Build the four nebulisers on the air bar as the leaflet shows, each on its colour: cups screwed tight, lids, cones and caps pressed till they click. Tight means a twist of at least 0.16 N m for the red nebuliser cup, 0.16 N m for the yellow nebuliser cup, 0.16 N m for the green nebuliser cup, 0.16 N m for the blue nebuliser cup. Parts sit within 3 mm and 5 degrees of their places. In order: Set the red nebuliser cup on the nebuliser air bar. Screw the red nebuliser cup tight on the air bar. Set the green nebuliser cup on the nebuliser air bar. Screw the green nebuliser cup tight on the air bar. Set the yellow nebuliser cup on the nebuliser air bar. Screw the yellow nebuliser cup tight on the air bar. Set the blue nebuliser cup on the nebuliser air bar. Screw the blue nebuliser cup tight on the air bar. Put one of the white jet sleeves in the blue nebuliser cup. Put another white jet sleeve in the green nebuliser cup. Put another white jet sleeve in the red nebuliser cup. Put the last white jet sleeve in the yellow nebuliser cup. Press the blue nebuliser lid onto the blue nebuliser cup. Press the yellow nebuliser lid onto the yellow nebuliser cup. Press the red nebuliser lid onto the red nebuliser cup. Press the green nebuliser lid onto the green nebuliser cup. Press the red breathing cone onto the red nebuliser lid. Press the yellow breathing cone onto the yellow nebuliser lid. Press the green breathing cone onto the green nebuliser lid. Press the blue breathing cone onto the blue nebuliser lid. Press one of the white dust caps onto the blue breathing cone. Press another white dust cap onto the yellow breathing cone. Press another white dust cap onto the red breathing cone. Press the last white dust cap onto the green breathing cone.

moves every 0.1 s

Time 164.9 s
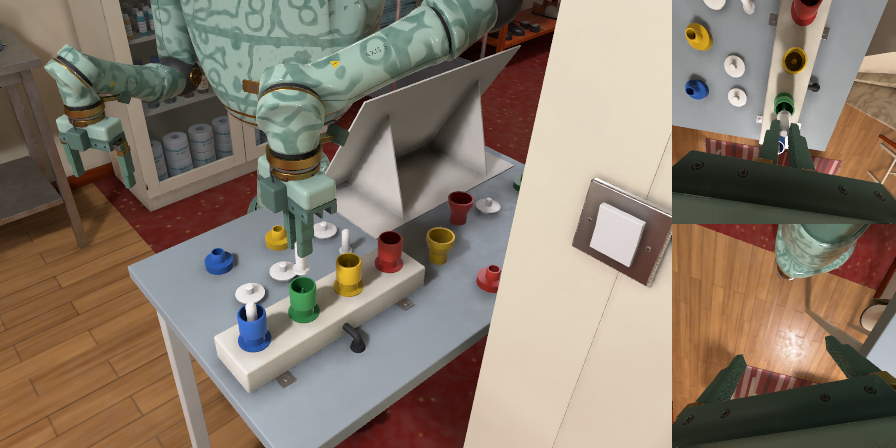C537 R387651490500600500594500466110e414622551 L487626407501600499562499421013e548550441

L500502500
L500501500500500500500
hold
hold
hold
L501505501
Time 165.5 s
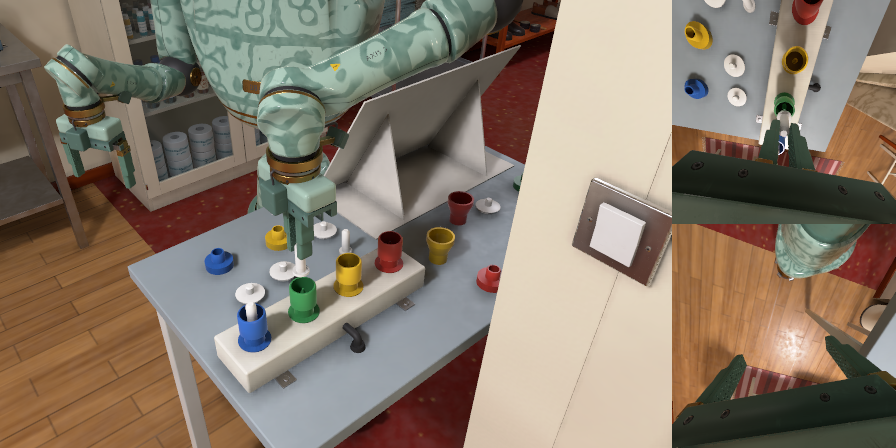C537 R387651490500600500594500466110e414622551 L487627407501600500562499422013e548551441

L501511501e498502500
L500513500
L499512500
L500513501
L501512500
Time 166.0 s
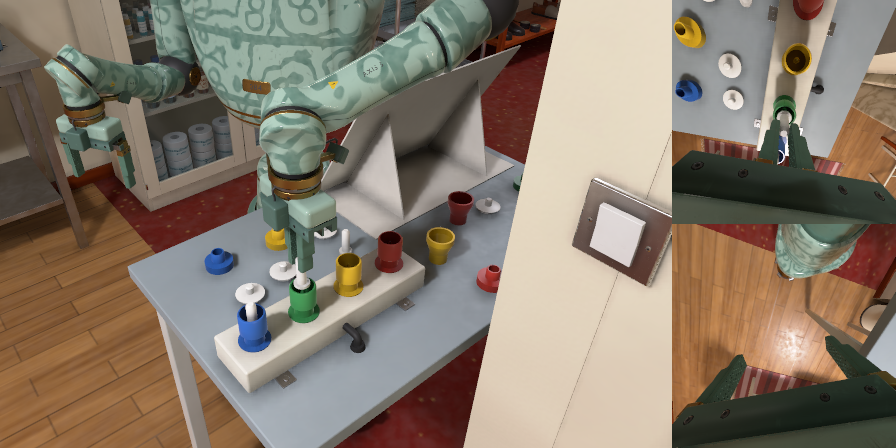C537 R387651490500600500594500466110e414621552 L487634407501600500562499422013e546553441

L501510500
L500509500
L500509500
L500509500
L500509501
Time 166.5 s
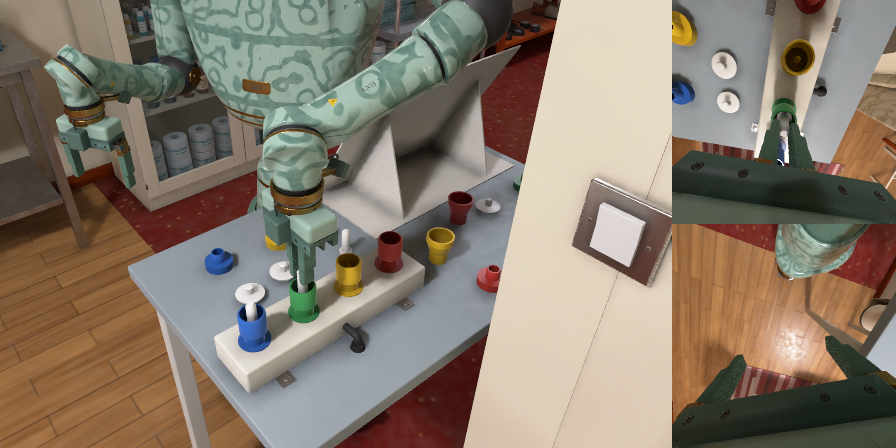C537 R387651490500600500594500466110e414621552 L487639407501600500562500422013e545557441

L500508501499500500500
L500506500
L500503500
hold
hold
